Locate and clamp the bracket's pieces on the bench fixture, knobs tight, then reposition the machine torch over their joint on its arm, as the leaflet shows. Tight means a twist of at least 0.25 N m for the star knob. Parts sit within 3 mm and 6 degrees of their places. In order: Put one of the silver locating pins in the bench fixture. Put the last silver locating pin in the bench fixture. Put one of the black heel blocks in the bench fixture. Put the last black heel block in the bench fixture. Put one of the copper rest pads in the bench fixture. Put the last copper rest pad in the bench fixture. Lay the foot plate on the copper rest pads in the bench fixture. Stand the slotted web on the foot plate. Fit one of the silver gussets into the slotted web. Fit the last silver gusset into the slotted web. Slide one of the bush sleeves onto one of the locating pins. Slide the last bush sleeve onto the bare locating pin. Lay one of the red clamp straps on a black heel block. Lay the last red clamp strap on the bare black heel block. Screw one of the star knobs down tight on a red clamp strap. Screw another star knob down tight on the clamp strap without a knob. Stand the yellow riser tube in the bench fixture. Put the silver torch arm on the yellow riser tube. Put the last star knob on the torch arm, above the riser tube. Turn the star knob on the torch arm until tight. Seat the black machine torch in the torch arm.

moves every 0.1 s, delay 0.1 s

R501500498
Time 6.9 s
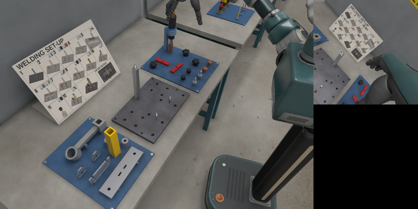C549 R525615452500600500404500529096t515488623i521606624m504606625r487607622l472604602e589603507

R501497498
R501490499e501492501
R501481499e501483501
R501475498e501477501
R501474498e500477500
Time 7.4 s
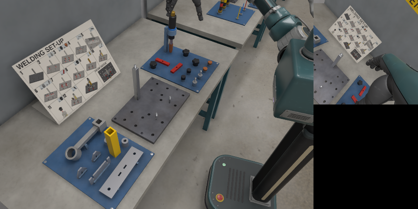C549 R525610452500600500404500529096t515488623i521606624m504606625r487607622l472604602e590600507

R501477498e500479501
R501484499e501483502
R500492499e501491502
hold
R501500498
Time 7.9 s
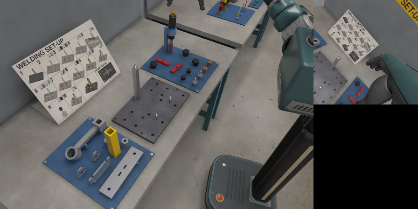C549 R525601452500600500404500529096t515488623i521606624m504606625r487607622l472604602e589590507

hold
hold
B500501501
B504507507
B511519518
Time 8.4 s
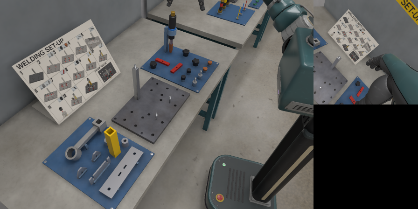C549 R525601452500600500404500529096t515488623i521606624m504606625r487607622l472604602e589590507

B518533530
B523545540
B526552547
B527554549
B526551546
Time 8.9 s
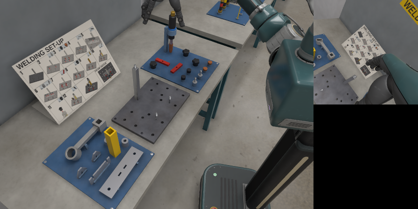C549 R502602420500600500401500517096t515488623i521606624m504606625r487607622l472604602e563589486

B522543539
B516532529
B509518517
hold
hold
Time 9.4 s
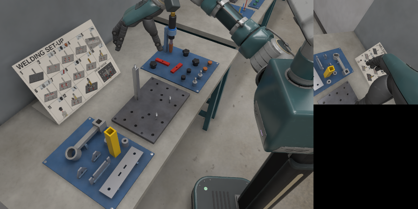C549 R487601391500600500400500506096t515488623i521606624m504606625r487607622l472604602e538590461

hold
hold
hold
hold
hold
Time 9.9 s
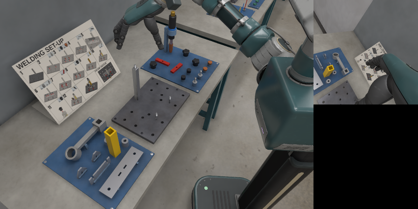C549 R488601393500600500400500506096t515488623i521606624m504606625r487607622l472604602e537590461

R502499500
hold
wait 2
Rr500499500
Ri501500500m501500500r500482501l500495503
Ri502500500r501452490l503467506
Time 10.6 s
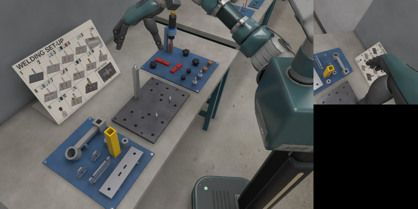C549 R488601393500600500400500506096t515488623i521606624m504606625r487606622l472604602e537590461

Ri502500500m502500500r502437461l507440489
Rr502456449l507442460
Rr501482459l502470454
Rr501498483l500494469
Rl501502489
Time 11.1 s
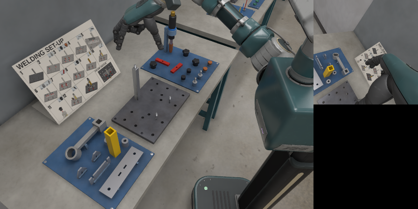C549 R488601392500600500400500506096t515488623i523606624m506606625r489540574l478537571e537590461

Rt500502501i501495501m500498500r500500496l501500496
R503498504t500507501i501489501m500492500l501500498e507498506
R505497512500499500500t500511501i500486501m500488500e516496512
R509505524500498500500t500512501i500488500m500488500e523506523
R513517535500497500500t500512500i500489500m500488500e528519531
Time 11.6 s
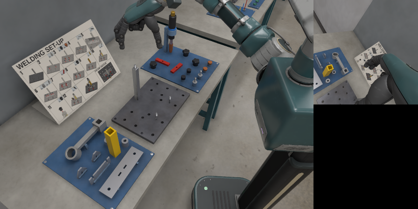C549 R488601395500600500400500505087t515495624i524595626m506599625r490540567l479539559e540589463

R515527542500496500500t500512500i500489500m500488500
R517532543500496500500t500512500i500488500m500488500
R519535540500496500500t500512500i500489500m500488500
R521537537500496500500t500511500i500495500m500489500
R523538535500496500500i500496500m500495500
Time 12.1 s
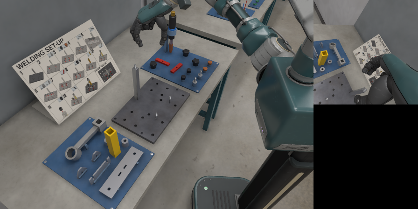C549 R496614416500600500400500499051t515513625i524577626m506580625r490540567l479539559e558602480

R525538534500496500500t500503500m500497500
R525538533501496500500t500499500
R524538531501496500500t500507499i500495499m500495499r500500498l500501499
R525540532500496500500t500501500i500500499m500499500r500500499l500501500
R528541533500496500500i500501500
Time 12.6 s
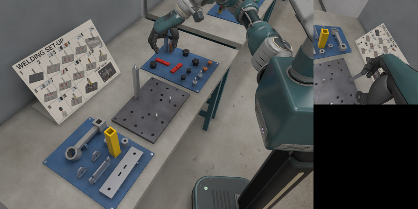C549 R508635434500600500400500491038t515520624i524572625m506573625r490540566l479539559e588617489

R530540533500497500500l500500501
R529538531500497500500e565510486
R529540529500496500500e560510482
R529542528500496500500e554507479
R530542526500496500500e548505477
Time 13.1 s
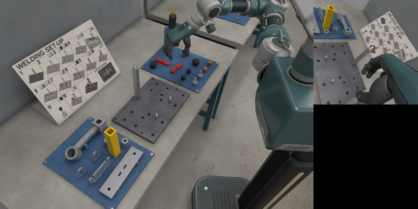C549 R523656451500600500401500485037t515520625i524573625m506573625r490540566l478539560e622623484

R530542524500496500500e544505477
R530543522501496500500e536503478
R530544521501496500500e531503479
R529544519500496500500e526504481
R528543515500497500500e521505483
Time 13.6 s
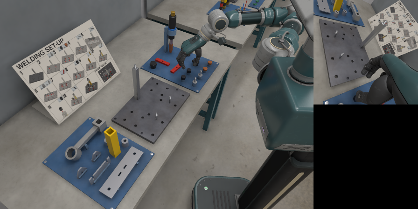C549 R539679464500600500403500477037t515520625i524573625m506573625r490540566l478539560e643625473

R522537510501497500500e514505488
R514527505
R505515501
R501505500500499499500
hold
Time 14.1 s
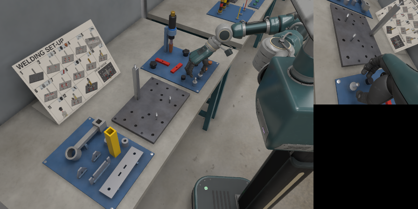C549 R549695469499600500404499473038t515520625i524573625m506573625r490540566l478539560e650627467

R499499499500500500500
hold
R500501499
R500507499
R499514498
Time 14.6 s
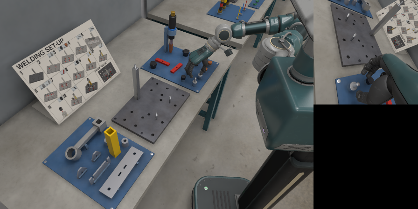C549 R548696469500600500404500473038t515520625i524573625m506573625r490540566l478539560e650627467

R499521498
R500525499e494507504
R500524500e495509503
R500519499
R500511499
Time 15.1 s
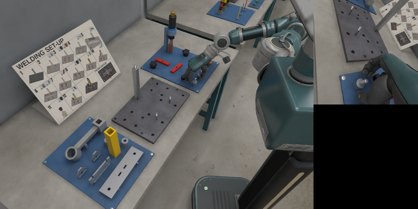C549 R549706469500600500404500473038t515520625i524573625m506573625r490540566l478539560e647629469

hold
hold
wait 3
R499499498
hold
hold
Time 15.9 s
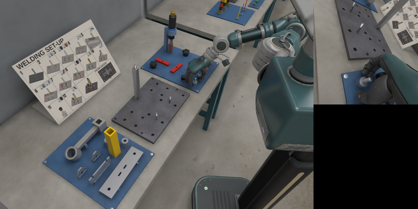C549 R549709469500600500404500473038t515520625i524573625m506573625r490540566l478539560e646630470

R500500498
hold
Rt500503500i500498500m500498500
R499500499t500506500i500495500m500495500
Ri500495500
Rt500505500i500495500m500495500
Rt500505500i500495500m500495500
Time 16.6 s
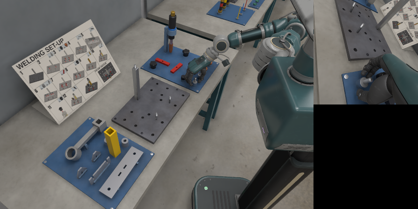C549 R549709469500600500404500473029t515525625i524569625m506569625r490540566l478539560e646630470

Ri500495500m500495500
Rt500505500i500495500m500495500
Rt500502500i500495500m500495500
Rt500503499i500498499m500499499
Rt501511497i499496499m500496498r500501498l501500498
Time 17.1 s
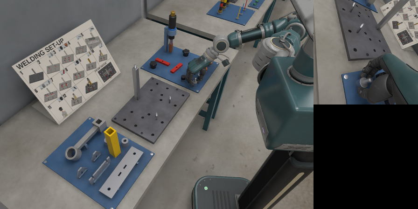C549 R548709469500600500404500473019t515529625i524562626m506562626r490540566l478539560e646630470

Rt501519494i498493497m500493496r500500497
Rt502521493i498491497m500491496l501500497
Ri498489496m500490496r500500497
R500499499r500500497l501500498
R500493499l501500498
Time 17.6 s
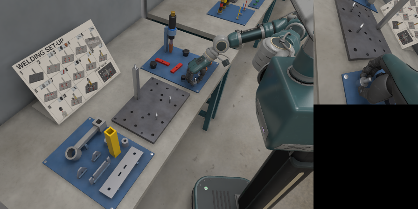C549 R549709469500600500404500473016t515531624i524563625m506562625r490540562l479540556e646630470

R500485499r500500497l500500498
R500481498
R499480497i499490497r500501497l500500498
R493481492
R484482484r500501498l500501498e489499508
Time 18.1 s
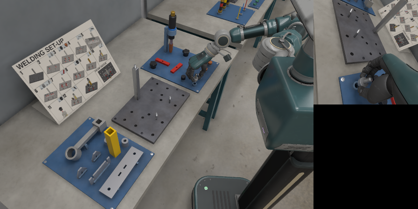C549 R549701468500600500404500473016t515531624i524562625m506562625r490540558l479540553e648628469

R472484475e479503516
R462485469e466502524
R458488465r500501499l500501499e457501528
R457490464e450503527
R458492464
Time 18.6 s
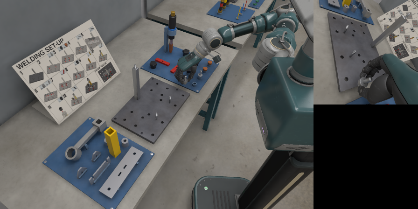C549 R532694454500600500404500473016t516531624i524562625m506562625r490541557l478541552e635627478

R459494464r500502499
R460498463
R459498463
R460500463
R460502463
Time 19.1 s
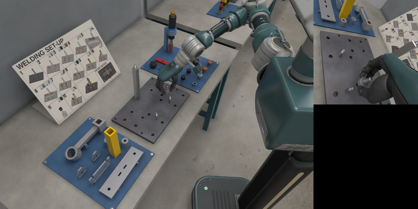C549 R510692436500600500404500473016t516531624i524562625m506562625r490543556l478541551e602624489

R460507464
R461510464
R464513466e439493484
R469516471
R479517481
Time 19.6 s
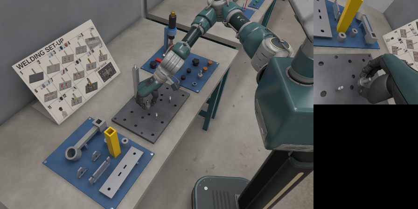C549 R489697418500600500404500473016t516531624i524562625m506562625r490543556l478541551e566619485

R490518490
R498514497
R501508499
R501503499
R500502499
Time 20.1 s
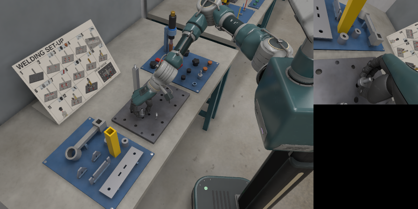C549 R485704415500600500404500473016t516531624i524562625m506562625r490543556l478541551e555621481

hold
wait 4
R502499499
hold
hold
hold
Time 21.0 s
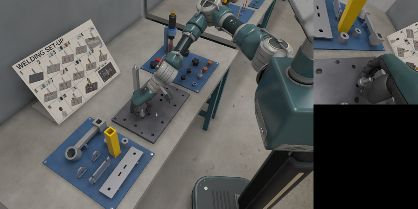C549 R485705415500600500404500473016t516531624i524562625m506562625r490543556l478541551e555621481

R501500500
R502501500
R502502500
R501503500
R501503500
R502502499
R502502499
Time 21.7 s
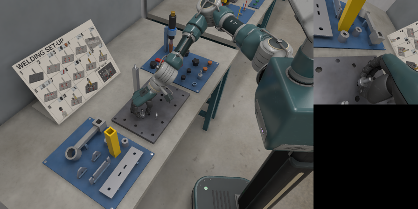C549 R485706415500600500404500473016t516531624i524562625m506562625r490543556l478541551e555622481

R502502499
R501503500
R501504499
R501506499
R501499499
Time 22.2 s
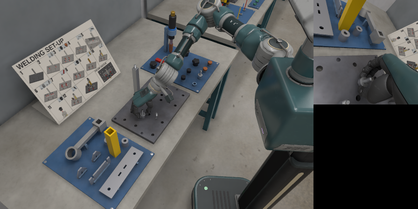C549 R485707415499600500404499473016t516532624i524562625m506562625r490543556l478541551e555623481

Rt503519494i498489497
hold
R501500499
hold
hold
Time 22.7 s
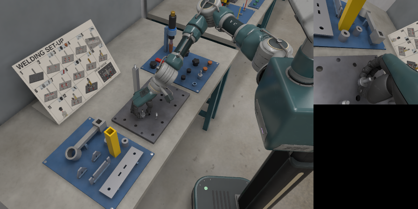C549 R485707415500600500404500473016t516531624i525562626m506562625r490543556l478541551e555623481

hold
R501498499
R501496499
hold
R500498499
R500501499
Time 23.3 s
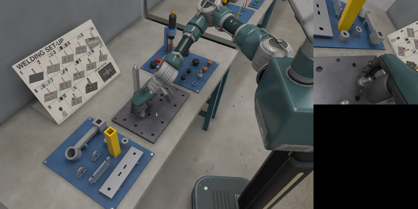C549 R485706415500600500404500473016t516531624i525562626m506562625r490543556l478541551e556622481

R500503499
R500504500
R500503500
R501503499
R501503499
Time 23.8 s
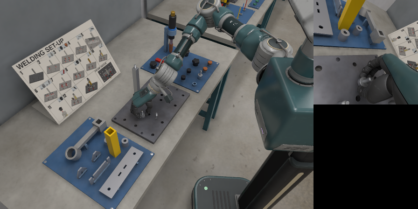C549 R485708416500600500404500473016t516531624i525562626m506562625r490543556l478541551e555623481

R501503499
R500504499
R500504498
R501502499
R501502499
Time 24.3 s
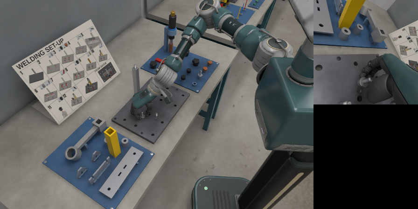C549 R485709415500600500404500473016t516531624i525562626m506561625r490543556l478541551e555624480

hold
hold
R501499499
hold
hold
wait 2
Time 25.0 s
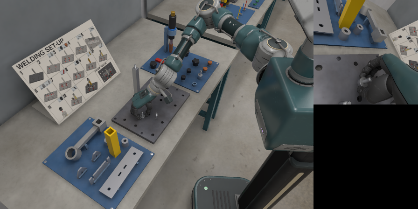C549 R485709416500600500404500473016t516531624i525562626m506561625r490543556l478541551e555624481

hold
R501500499t501510497i499494498m500496498
Rt501500500i500499500m500499500
Rt500499500i500501500m500501500
Rt500499500i500502500m500502500
Rt500499500i500503500m500503500
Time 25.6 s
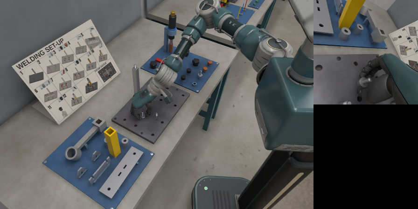C549 R485709415500600500404500473019t517529625i525563626m506563625r490543556l478541551e555624481

Rt500498500i500503500m500503500
Rt499491500i500510500m500508500r500498504l500499501
Rt499486499i500514499m500510500l501498505
Rt499486499i499514499r500498507l500499504
Rt499491499i499506499l500499503
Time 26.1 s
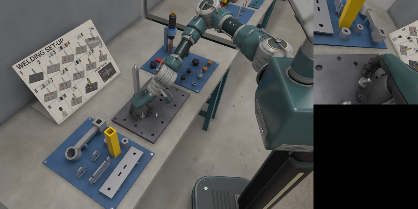C549 R485710416500600500404500473040t516519624i525575625m507572625r490541559l478540554e555624481

Rt499500500i499499500m500502500l500500502
Rt500504501i500496501m500502500r500500502
R501494499i500497501r500500502l501500502
R501484498
R503470501t500504500i499498500m500498500r500500502l501500502
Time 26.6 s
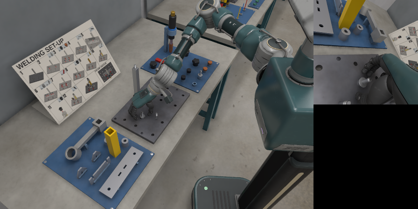C549 R485708415500600500404500473043t515518624i524576626m507576625r490541564l478540557e555624481

R507458506t500501500i500499500m500499500l500500502
R515453513
R526456522t500499500
R535464530
R540473535
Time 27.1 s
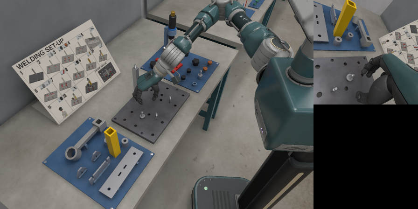C549 R493687423499600500404499473041t515519624i524575626m507575625r490541566l478539559e569618486

R542482537
R542489538
R542494539e574524492
R543497539e573525485
R544501539e568524478
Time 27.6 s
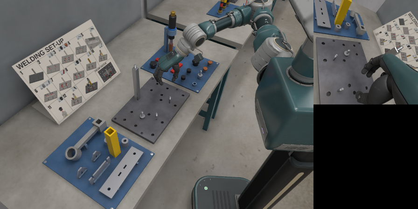C549 R514680443499600500404499473041t515519624i524575626m507575625r490541566l478539559e607626488

R544505539e565518474
R544508538e557516470
R543509537e551512469
R542510537e543509469
R542512537e536507470
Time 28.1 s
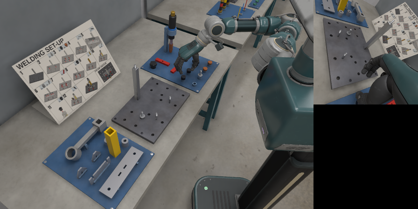C549 R537683463499600500404499473041t515519624i524575626m507575625r490541566l478539559e639636474

R540515537e529507473
R538519535e522507477
R530520529e515507483
R520520519e507506490
R510515509
